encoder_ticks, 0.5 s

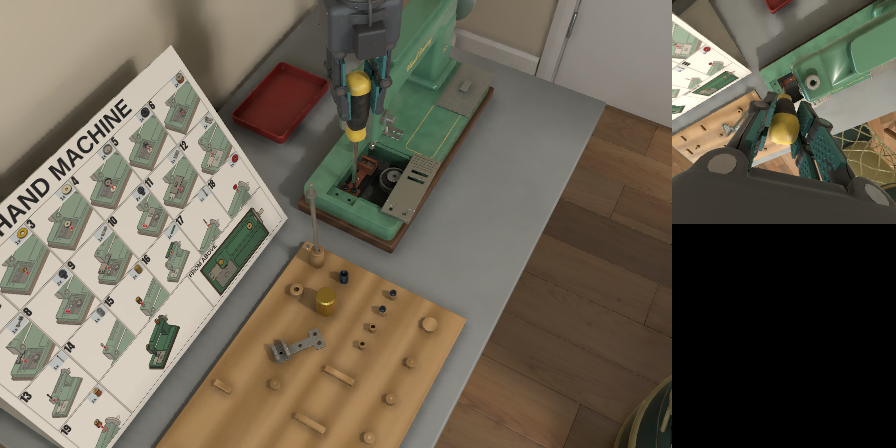R joints 119 13 59 69 126 80 103, 888 13 236, 0 2 -100, -85 -53 -1, 28. Torso joints 530. Base. Camera 727 605 840, 17 -54 -82, -96 -29 -1
3397,2195,2720,2831,3477,2956,3221,28,530,0,0,2048

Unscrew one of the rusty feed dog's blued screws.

3381,2201,2742,2831,3452,2966,3057,0,530,0,0,2048
